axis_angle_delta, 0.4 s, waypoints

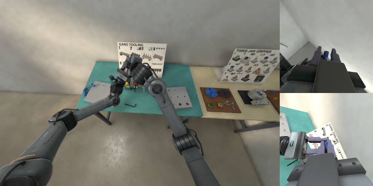R 637 192 1217, 74 56 -37, 53 -17 83, 11. L 664 196 1185, 67 -32 67, 37 93 7, 34. Base. Head 15 60. Camera 225 17 1590, 49 13 -86, 26 -97 0

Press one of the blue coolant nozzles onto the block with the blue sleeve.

right position: -0.1 0.0 0.0; gripper: 0.0
left position: 1.3 4.5 -2.7; rotation: -0.56 0.75 0.35 9.4; gripper: 4.7
base: 0.0 0.0 0.0
